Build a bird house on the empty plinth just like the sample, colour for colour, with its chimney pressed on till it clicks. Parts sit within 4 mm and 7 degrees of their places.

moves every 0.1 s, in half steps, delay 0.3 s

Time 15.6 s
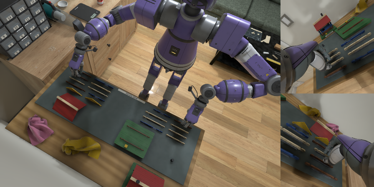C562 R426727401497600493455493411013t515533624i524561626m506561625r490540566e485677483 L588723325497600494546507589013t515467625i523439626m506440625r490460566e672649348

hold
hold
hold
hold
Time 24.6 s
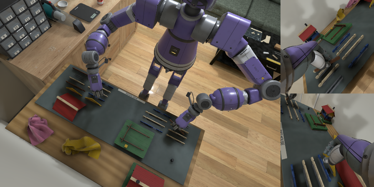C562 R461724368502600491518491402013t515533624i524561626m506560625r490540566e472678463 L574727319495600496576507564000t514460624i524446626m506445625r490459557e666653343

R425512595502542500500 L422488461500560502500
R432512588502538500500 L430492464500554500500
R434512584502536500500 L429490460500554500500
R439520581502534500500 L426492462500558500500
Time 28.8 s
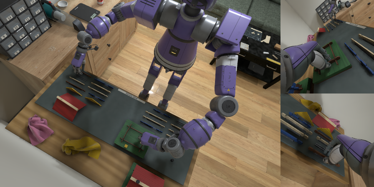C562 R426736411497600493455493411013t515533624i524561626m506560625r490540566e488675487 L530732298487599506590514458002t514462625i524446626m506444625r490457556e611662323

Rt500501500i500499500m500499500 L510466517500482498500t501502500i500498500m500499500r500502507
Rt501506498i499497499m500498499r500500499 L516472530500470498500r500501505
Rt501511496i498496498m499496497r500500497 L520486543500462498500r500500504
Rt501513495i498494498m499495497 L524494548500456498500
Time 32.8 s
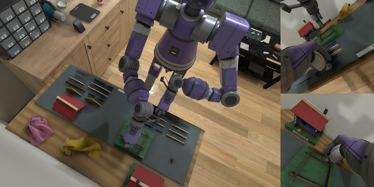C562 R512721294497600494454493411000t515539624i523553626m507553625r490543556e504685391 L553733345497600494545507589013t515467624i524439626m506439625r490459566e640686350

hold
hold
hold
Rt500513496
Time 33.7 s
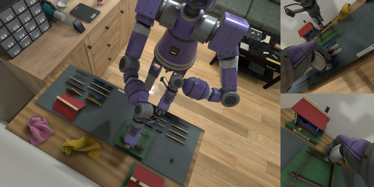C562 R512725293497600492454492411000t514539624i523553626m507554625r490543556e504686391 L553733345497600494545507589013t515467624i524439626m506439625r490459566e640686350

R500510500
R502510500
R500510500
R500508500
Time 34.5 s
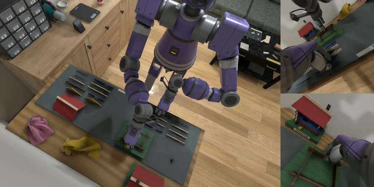C562 R512729293497599489454489412000t514539624i523553626m507554625r490543556e505688393 L553733345497600494545507589013t515467624i524439626m506439625r490459566e640686350

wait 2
Rt501509497i499495498m499496498
R500500500t500503499i500499499m500499499
Rt500499500i500501500m500501500
R500498500t500499500i500501500m500501500
R500492500t500498500i500502500m500502500
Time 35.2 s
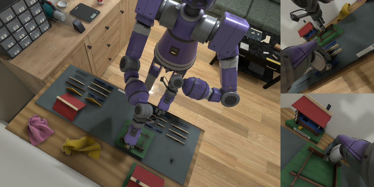C562 R512729293497599489454489412000t514539624i523553626m507554625r490543556e505688393 L553733345497600494545507589013t515467624i524439626m506439625r490459566e640686350

R498486500t500498500i500502500m500502500
R493476505t500494500i500507500m500506500r500499502
R488466513t500498500i500503500m500502500r500499505
R474464527498500502500t501498500i500503500m500503500r500499505
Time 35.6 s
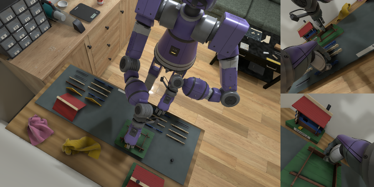C562 R513729293497599489454489412003t514537625i524555626m506556625r490543556e505688393 L553733345497600494545507589013t515467624i524439626m506439625r490459566e640686350

R456468544r500499506
R437480564498500502500r500499505
R425492577r500499504e437510576
R416500584498500502500e432506588
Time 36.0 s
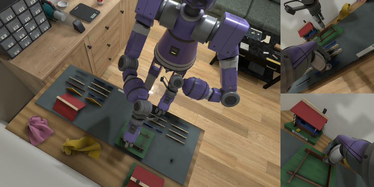C562 R510722296496599488454488412011t514533625i524560626m506559625r490542560e501689396 L553733345497600494545507589013t515467624i524439626m506439625r490459566e640686350

R414500585498500502500e435500596
R414504587498500502500e440494599
R414500587498500502500e444484601
R414504587498500502500e446476602
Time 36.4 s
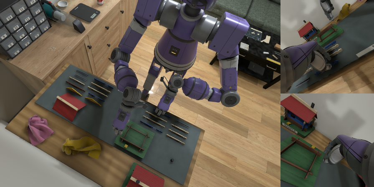C562 R495719311495599486454485412012t515533625i524561626m506561625r490540565e489691411 L553733345497600494545507589013t515467624i524439626m506439625r490459566e640686350

R412502587498500502500e448466602
R414504587498500502500e454458601
R414502587496500501500e458446599
R416502586496500501500e463438594
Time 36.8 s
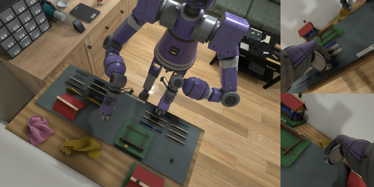C562 R476720330493598484455482413012t515533625i524561626m506561625r490540566e477688433 L553733345497600494545507589013t515467624i524439626m506439625r490459566e640686350

R414502585497500504500e466430586
R414504585e469420581
R412502587498502502500e472412573
R412502587496502501500
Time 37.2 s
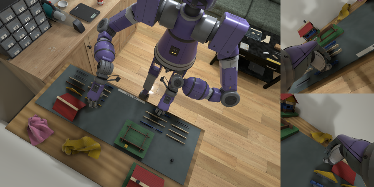C562 R458720348492598481455479413012t515533625i524561626m506561625r490540566e468677454 L553733345497600494545507589013t515467624i524439626m506439625r490459566e640686350

R416504586498500502500
R416506586497500504500
R423512576 L500500500
R439526562498500502500
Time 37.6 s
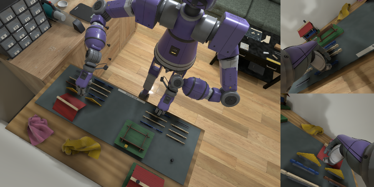C562 R442721364490597479455477414012t515533625i524561626m506561625r490540566e462659469 L553733345497600494546507589013t515467624i524439626m506439625r490459566e640686350

R453538546
R472546529
R488546513
R497536504
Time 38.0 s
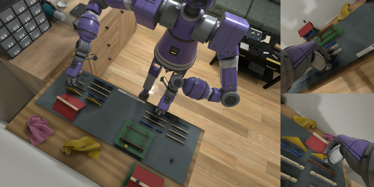C562 R424723382489597477456474414012t515533625i524561626m506561625r490540566e460646475 L553733345497600494545507589013t515467624i524439626m506439625r490459566e640686350

R500522500
R500510500
hold
hold
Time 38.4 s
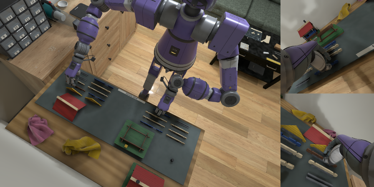C562 R420732386489597477456474414012t515533625i524561626m506561625r490540566e461651474 L553733345497600494545507589013t515467624i524439626m506439625r490459566e640686350

hold
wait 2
Re507512505
hold
Re513520508
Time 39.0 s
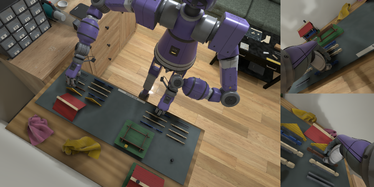C562 R420734386488597477456474414012t515533625i524561626m506561625r490540566e461652474 L553733345497600494545507589013t515467624i524439626m506439625r490459566e640686350

Re517526510
Re521532511
Re523536509
Re531546508
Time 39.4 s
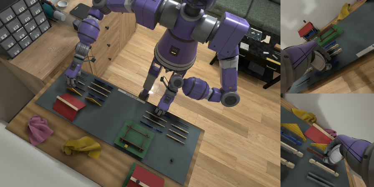C562 R420734386489597477456474414012t515533625i524561626m506561625r490540566e463655475 L553733345497600494545507589013t515467624i524439626m506439625r490459566e640686350

Re539558507
Re548568500
Re555576493
Re546562488
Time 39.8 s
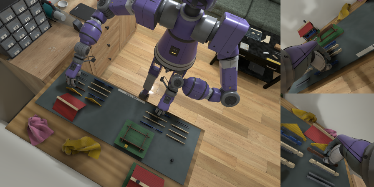C562 R420734386489597477456474414012t515533625i524561626m506561625r490540566e468662477 L553733345497600494545507589013t515467624i524439626m506439625r490459566e640686350

hold
hold
hold
hold
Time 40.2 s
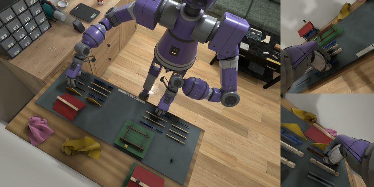C562 R420734386489597477456474414012t515533625i524561626m506561625r490540566e478676476 L554733345497600494545507589013t515467624i524439626m506439625r490459566e640686350

R498504500
R496508497
R497512496
R497516496t500504500i500496500m500497500
R496514497500500502500t500506500i500494500m500495500
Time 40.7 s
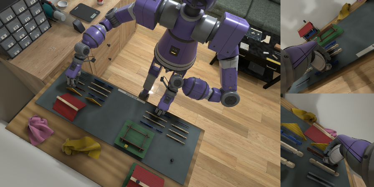C562 R420734386489597477456474414012t515533625i524561626m506561625r490540566e478677476 L553733345497600494545507589013t515467624i524439626m506439625r490459566e640686350

R498510498t500506500i500494500m500495500
R500506500t500505500i500494500m500494500
Rt500502500i500495500m500494500
Rt500504499i499497499m500498499
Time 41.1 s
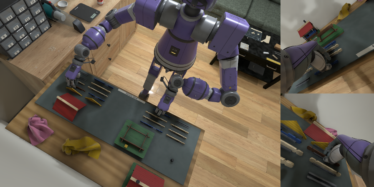C562 R419737385488597477456474414004t515537625i524556626m506557626r490540566e478678474 L553733345497600494545507589013t515467624i524439626m506439625r490459566e640686350

Rt501510496i498495497m499497497r500500499
Rt501515494i498494496m499496496r500500497
Ri499494496m499495497
R500496500i499493497r500500497
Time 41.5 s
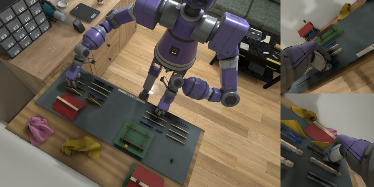C562 R419737385488596477456474414001t515538625i524553627m507554626r490540566e478678474 L553733345497600494545507589013t515467624i524439626m506439625r490459566e640686350

R502490500r500500497
R508476499
R519464496r500501497
R539456483502500498500
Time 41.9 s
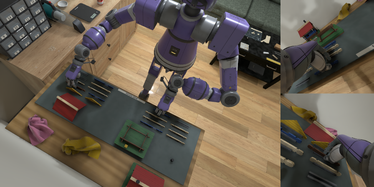C562 R419737385488597477456474414000t515540624i524554625m506554625r490540562e478678474 L553733345497600494545507589013t515467624i524439626m506439625r490459566e640686350

R557456469
R571460449504500499500r500501497
R583466437504500497500
R592470430504500497500e530550454
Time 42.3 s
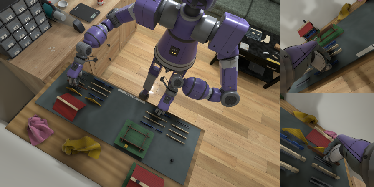C562 R425729383488597478456475414000t515540624i524554626m506555625r490541559e480678476 L553733345497600494545507589013t515467624i524439626m506439625r490459566e640686350

R596474428504500497500
R597478426504500497500
R597480424504500497500
R595484426504500497500
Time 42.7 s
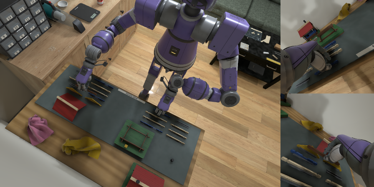C562 R443722370490598481455478413000t515540624i524554626m506555625r490542556e485686471 L553733345497600494545507589013t515467624i524439626m506439625r490459566e640686350

R594486428504498497500
R599488427504498497500
R597490426504500499500
R597496426504500499500
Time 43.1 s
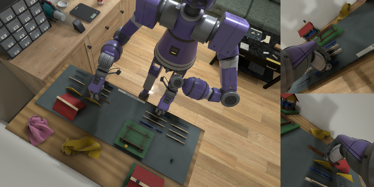C562 R463718354492598484454482413000t515540624i524554626m506555625r490542556e491695456 L553733345497600494545507589013t515467624i524439626m506439625r490459566e640686350

R594498428504500497500t502512496i497492497r500501500
R594500428504498497500e542508417
R599502425504498497500e511492419
R597508426504500497500e492482422
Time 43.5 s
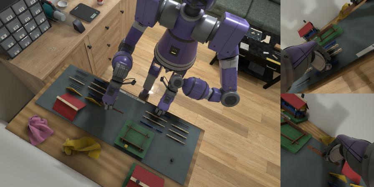C562 R484717339493599487454486412000t515540624i524554626m506555625r490542556e499701438 L553733345497600494545507589013t515467624i524439626m506439625r490459566e640686350

R594510428504500497500e485474417
R590516433e487470419
R576520442502500498500e499472429
R556524457502500498500e519484452
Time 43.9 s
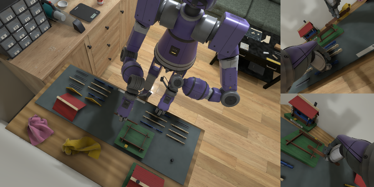C562 R504718324496599491454490412000t515540624i523554626m506555625r490543556e503700421 L553733345497600494545507589013t515467624i524439626m506439625r490459566e640686350

R542524469e524494469
R522520485
R509516493500500498500
R500510500500500498500
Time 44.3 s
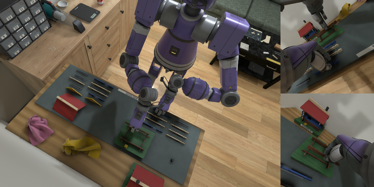C562 R519722313496600493454492412000t515540624i523554626m506555625r490543556e504695406 L553733345497600494545507589013t515467624i524439626m506439625r490459566e640686350

hold
hold
hold
hold
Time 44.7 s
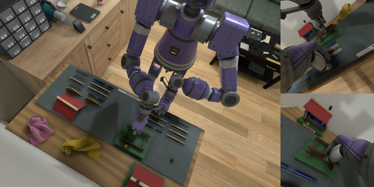C562 R521725311497600494454493411000t515540624i523554626m506555625r490543556e506695405 L553733345497600494545507589013t515467624i524439626m506439625r490459566e640686350

R500500500500500502500
R500502502497502506500
R499506504497504508500
R499508504497502506500
R500510502
R500510500500500502500t501512496i499492497
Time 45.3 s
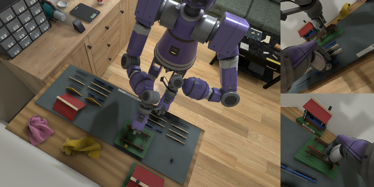C562 R521725311495600493454491412000t515540624i523554626m506555625r490543556e506696405 L553733345497600494545507589013t515467624i524439626m506439625r490459566e640686350

R500510500
R500510500
R500510500
R500508500
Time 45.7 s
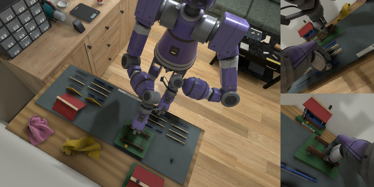C562 R520727312493599492453489412000t515540624i523554626m506555625r490543556e506696406 L553733345497600494545507589013t515467624i524439626m506439625r490459566e640686350

R500508500
R500500500
hold
hold
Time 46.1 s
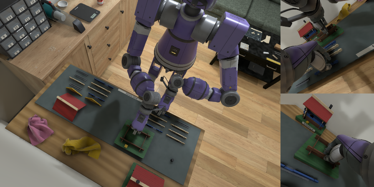C562 R521728312492599491453489412000t514540624i524553625m506554625r490543556e507697406 L553733345497600494545507589013t515467624i524439626m506439625r490459566e640686350

hold
hold
hold
hold
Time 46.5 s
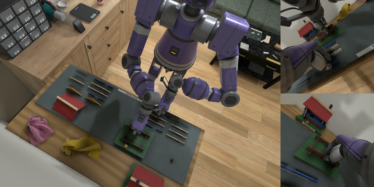C562 R521728312492599492453489412000t514539624i524553625m506555625r490543556e507697406 L553733345497600494545507589013t515467624i524439626m506439625r490459566e640686350

R500498500
hold
R500498498500502500500
R500498498500504500500
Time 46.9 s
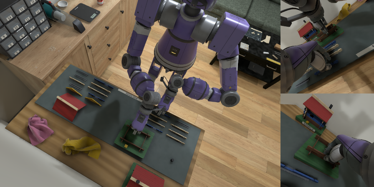C562 R521728312492599492453489412000t514539624i524553625m506555625r490543556e507697406 L553733345497600494545507589013t515467624i524439626m506439625r490459566e640686350

R500500500500506500500
R500502500500506500500
R500506500
R500508500
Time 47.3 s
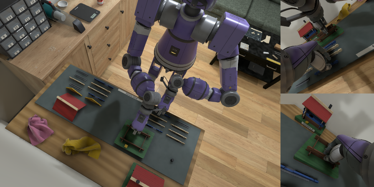C562 R521728311492599492452489413000t514539624i524553625m506555625r490543556e507696406 L553733345497600494545507589013t515467624i524439626m506439625r490459566e640686350

R500508500
R500508500
hold
hold
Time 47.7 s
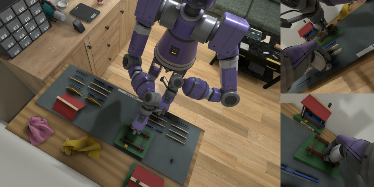C562 R521729312492599492450489414000t514539624i524553625m506555625r490543556e508697406 L553733345497600494545507589013t515467624i524439626m506439625r490459566e640686350

hold
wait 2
Rt501507498i499496499m500497499 L500504500
R500502500t500499500i500499500m500499500 L500508498
R500500500i500501500m500501500 L500514498
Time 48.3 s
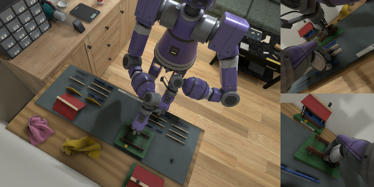C562 R521729311492599492450489414000t514539624i524553625m506554625r490543556e508697406 L553733345497600494545507589013t515467624i524439626m506439625r490459566e640686350

R500500500t500499500i500502500m500502500 L500516498t500498500i500504500m500503500
R500494500t500499500i500503500m500503500 L500514500t500496500i500506500m500505500
R500486502t500498500i500503500m500503500 L500510500t500496500i500507499
R493474505t501493500i500508500m500507500r500498504 Lt500496500i500507499m500505500
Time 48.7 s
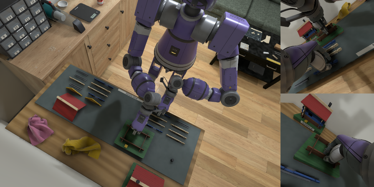C562 R521729311492599492450489414002t514537625i524554626m506555625r490543556e508697406 L553735345497600494545507589013t515467624i524439626m506439625r490459566e640687350

R485466510t501498500i500502500m500501500r500499505 L500502500t500496500m500505500
R468464526t501498500i500502500m500501500r500499505 Lt500501500i499500500m500505500
R450470542r500499505e445496533 Lt500495498i499502499m500501499
R427484561502498498500r500499505e426494555 Lt501490496i498504498m500502497r500500498
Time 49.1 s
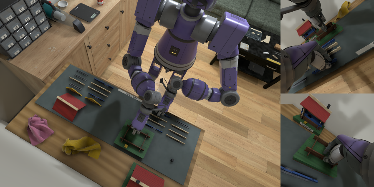C562 R520726312492599492450489414012t514533625i524560626m506561625r490542558e508697406 L553737345497600494545507589002t515463625i525447626m506445625r490459566e640687351

R412494571r500499504e423494576 Lt501486495i498506498m500503497r500500497
R402502580502498498500 L500494500t501488496
R402506580 L500488500500502500500m500505498r500500497
R402506580500498498500 L499476496500504500500r500500497
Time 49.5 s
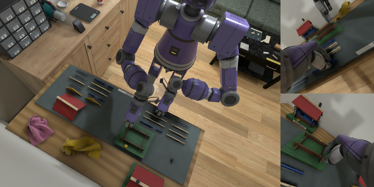C562 R508720322493599492450490414012t515533625i524560626m506561625r490541565e498696412 L553737345497600494545507589000t515462624i524447625m506446625r490459565e640687351

R402506580 L495466489500510500500
R400506581e436452602 L489462478500520500500r500500497
R400506581502498498500 L482462467500532500500
R402506580 L478470457500546500500
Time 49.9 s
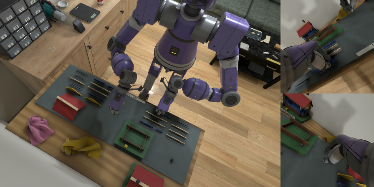C562 R490721337494599492451490413012t515533625i524560626m506561625r490540566e484693432 L553735345497600494547507588000t515461624i523447626m507447625r490459561e640686350

R402506580 L473478448500556500500r500499498e517434448
R400506583500498500500 L472484442502562500500
R402504580500498498500 L470486441502562500500
R402506580 L470486439502562500500r500499499
